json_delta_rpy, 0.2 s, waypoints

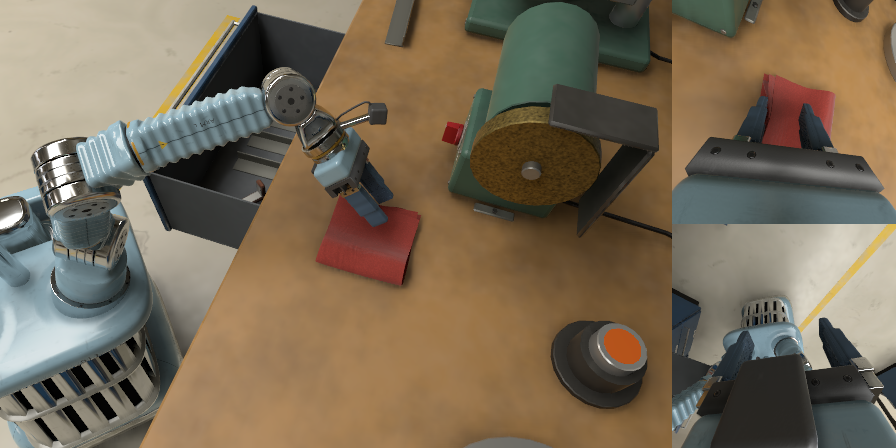R 425 -203 941, 0 0 -100, 0 -100 0, 94. L 377 659 924, 57 42 -70, 74 -64 21, 45. Camera 734 367 1574, -46 28 -84, 45 89 4

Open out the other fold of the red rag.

{"right": {"position": {"x": -0.3, "y": 0.3, "z": 0.2}, "rotation": {"roll": 0.0, "pitch": -0.1, "yaw": 0.0}}, "left": {"position": {"x": -6.5, "y": 6.0, "z": 7.0}, "rotation": {"roll": -12.1, "pitch": -13.7, "yaw": 1.4}, "grip": 0.43}}
